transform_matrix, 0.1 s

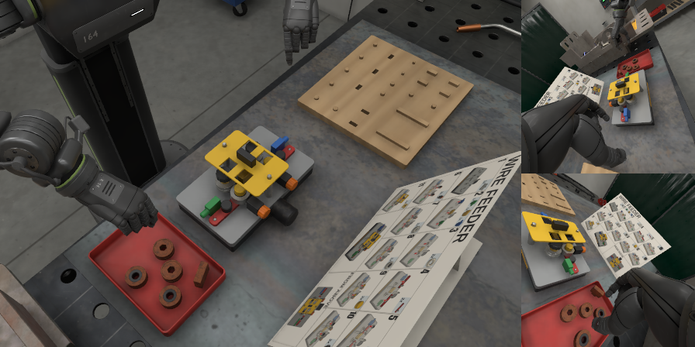R 517 -241 162, 0 1 -100, 88 48 0, 24, tips 13 14 105, 13 64 105, 5 37 62, -8 34 56, -18 33 50. L 456 187 223, 0 0 -100, -63 77 0, 33, tips 12 -8 104, 13 -70 105, 5 -37 62, -8 -34 55, -18 -33 50. Base. Camera 905 -339 778, -41 40 -82, 70 71 0
right matrix: -0.482 0.876 -0.004 0.517 0.876 0.482 0.007 -0.241 0.008 0.000 -1.000 0.162; gripper: 0.024; thumb: 0.013 0.014 0.105; index: 0.013 0.064 0.105; middle: 0.005 0.037 0.062; ring: -0.008 0.034 0.056; little: -0.018 0.033 0.050
left matrix: -0.773 -0.635 0.001 0.456 -0.635 0.773 -0.004 0.187 0.001 -0.004 -1.000 0.223; gripper: 0.033; thumb: 0.012 -0.008 0.104; index: 0.013 -0.070 0.105; middle: 0.005 -0.037 0.062; ring: -0.008 -0.034 0.055; little: -0.018 -0.033 0.050
base: 0.000 0.000 0.000

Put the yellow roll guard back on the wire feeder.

done
